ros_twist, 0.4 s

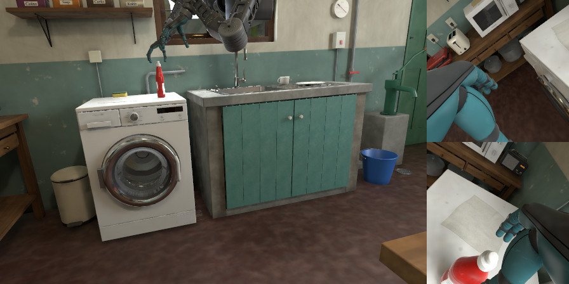R 469 -302 1081, 0 0 -100, 98 -19 0, 75, tips 15 2 124, 21 92 125, 4 91 125, -12 92 122. L 398 88 1132, 0 0 -100, -100 0 0, 96, tips 15 12 123, 21 -106 124, 4 -106 125, -13 -107 122. Base. Camera 563 1443 1023, -23 -93 -28, -97 25 -5

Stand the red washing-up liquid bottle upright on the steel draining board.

right_twist: {linear: {x: -0.012, y: 0.005, z: -0.061}, angular: {x: -0.02, y: 0.01, z: -0.02}}
right_gripper: {position: 0.075}
right_thumb: {thumb_x: 0.000, thumb_y: 0.000, thumb_z: 0.000}
right_index: {index_x: 0.000, index_y: 0.000, index_z: 0.000}
right_middle: {middle_x: 0.000, middle_y: 0.000, middle_z: 0.000}
right_ring: {ring_x: 0.000, ring_y: 0.000, ring_z: 0.000}
left_twist: {linear: {x: 0.000, y: 0.000, z: 0.000}, angular: {x: 0.00, y: 0.00, z: 0.00}}
left_gripper: {position: 0.096}
left_thumb: {thumb_x: 0.000, thumb_y: 0.000, thumb_z: 0.000}
left_index: {index_x: 0.000, index_y: 0.000, index_z: 0.000}
left_middle: {middle_x: 0.000, middle_y: 0.000, middle_z: 0.000}
left_ring: {ring_x: 0.000, ring_y: 0.000, ring_z: 0.000}
cmd_vel: {linear: {x: 0.000, y: 0.000}, angular: {z: 0.000}}
